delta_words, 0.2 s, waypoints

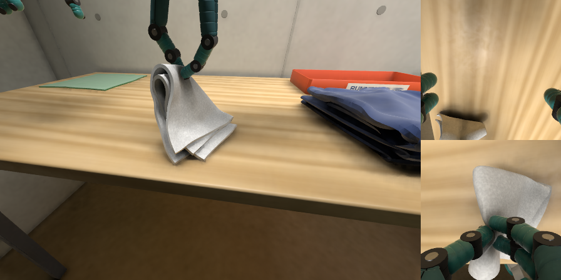R -41 31 266, -12 99 11, 96 14 -23, 0, tips 0 -6 146, 12 6 147, -12 8 146. L -288 -54 362, 18 98 2, 11 -4 99, 110, tips 0 64 146, 12 -63 147, -12 -63 147. Base. Head -20 32. Camera 149, 0 53 85, 100 0 0

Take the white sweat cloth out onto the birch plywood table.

R left 1 away 1 tipaway 0t500530479i500474485m500478488 L right 1 open 1t500500500i500500500m500500500 B500500500
